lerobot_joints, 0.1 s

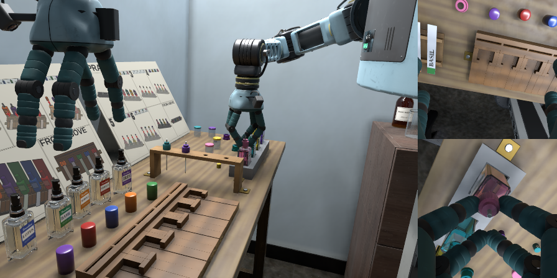R joints 65 57 -84 129 -109 87 -129, 351 -172 87, 0 0 -100, 93 36 0, 13, tips 19 -13 130, 19 16 131, -19 5 130, -19 -6 130. L joints 88 49 -80 83 -93 98 -56, 538 284 220, 0 0 -100, 0 -100 0, 112, tips 19 66 131, 19 -66 131, -19 -66 131, -19 66 131. Torso joints 693. Base. Camera 349 613 301, 11 -96 -27, -99 -13 4
{"right_j1.pos": 65.2, "right_j2.pos": 57.3, "right_j3.pos": -83.5, "right_j4.pos": 129.2, "right_j5.pos": -109.5, "right_j6.pos": 87.2, "right_j7.pos": -129.5, "right_grip.pos": 12, "right_thumb_x.pos": 18.7, "right_thumb_y.pos": -13.0, "right_thumb_z.pos": 130.2, "right_index_x.pos": 18.6, "right_index_y.pos": 16.2, "right_index_z.pos": 130.9, "right_middle_x.pos": -18.6, "right_middle_y.pos": 4.6, "right_middle_z.pos": 130.4, "right_ring_x.pos": -18.6, "right_ring_y.pos": -6.0, "right_ring_z.pos": 130.5, "left_j1.pos": 87.7, "left_j2.pos": 49.5, "left_j3.pos": -79.7, "left_j4.pos": 83.3, "left_j5.pos": -92.6, "left_j6.pos": 98.3, "left_j7.pos": -56.5, "left_grip.pos": 100, "left_thumb_x.pos": 18.6, "left_thumb_y.pos": 66.1, "left_thumb_z.pos": 131.0, "left_index_x.pos": 18.6, "left_index_y.pos": -66.1, "left_index_z.pos": 131.0, "left_middle_x.pos": -18.6, "left_middle_y.pos": -66.1, "left_middle_z.pos": 131.0, "left_ring_x.pos": -18.6, "left_ring_y.pos": 66.1, "left_ring_z.pos": 131.0, "t1.pos": 693.4, "forward.pos": 0.0, "left.pos": 0.0, "turn_left.pos": 0.0}

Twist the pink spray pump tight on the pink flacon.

{"right_j1.pos": 62.9, "right_j2.pos": 58.0, "right_j3.pos": -81.7, "right_j4.pos": 130.8, "right_j5.pos": -110.4, "right_j6.pos": 87.9, "right_j7.pos": -104.5, "right_grip.pos": 0, "right_thumb_x.pos": 18.7, "right_thumb_y.pos": -1.4, "right_thumb_z.pos": 125.1, "right_index_x.pos": 18.6, "right_index_y.pos": -3.6, "right_index_z.pos": 123.0, "right_middle_x.pos": -18.6, "right_middle_y.pos": -12.3, "right_middle_z.pos": 120.2, "right_ring_x.pos": -18.6, "right_ring_y.pos": 11.8, "right_ring_z.pos": 121.5, "left_j1.pos": 87.7, "left_j2.pos": 49.5, "left_j3.pos": -79.7, "left_j4.pos": 83.3, "left_j5.pos": -92.6, "left_j6.pos": 98.3, "left_j7.pos": -56.5, "left_grip.pos": 100, "left_thumb_x.pos": 18.6, "left_thumb_y.pos": 66.1, "left_thumb_z.pos": 131.0, "left_index_x.pos": 18.6, "left_index_y.pos": -66.1, "left_index_z.pos": 131.0, "left_middle_x.pos": -18.6, "left_middle_y.pos": -66.1, "left_middle_z.pos": 131.0, "left_ring_x.pos": -18.6, "left_ring_y.pos": 66.2, "left_ring_z.pos": 131.0, "t1.pos": 693.5, "forward.pos": -0.1, "left.pos": 0.0, "turn_left.pos": 0.0}
